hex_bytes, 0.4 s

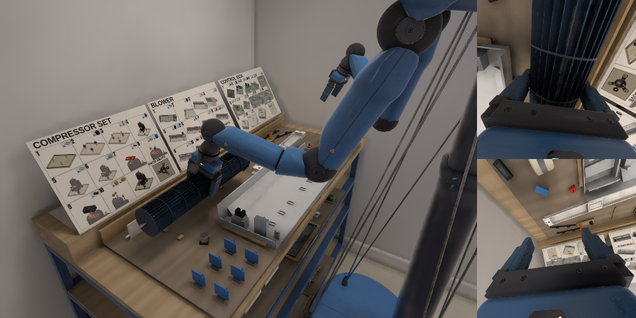R 420 387 1375, -30 91 30, -69 0 -72, 94. L -139 543 859, -26 95 18, -79 -31 53, 91. Base. Camera 666, -1 46 89, 100 2 0

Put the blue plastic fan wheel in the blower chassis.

75F7F869F80080080000080287C68A800800800220800800800
